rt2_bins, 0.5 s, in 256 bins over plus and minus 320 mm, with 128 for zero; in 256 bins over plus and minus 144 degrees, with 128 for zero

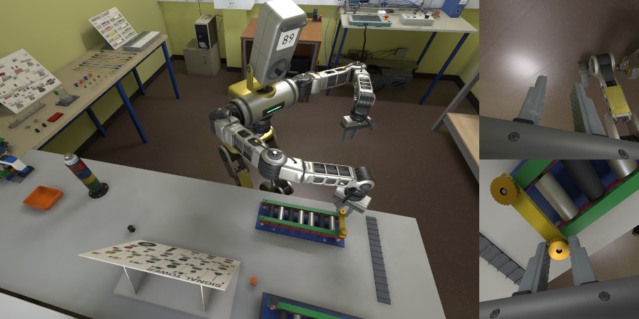R 549 5 872, 1 0 -100, -96 -27 -1, 24. L 320 300 927, 0 0 -100, -41 -91 0, 30. Base. Camera 697 -543 1665, -57 35 -74, 56 83 -4

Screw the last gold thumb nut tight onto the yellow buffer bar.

0 128 128 128 128 128 94 165 128 128 128 128 128 128 186 128 128 128
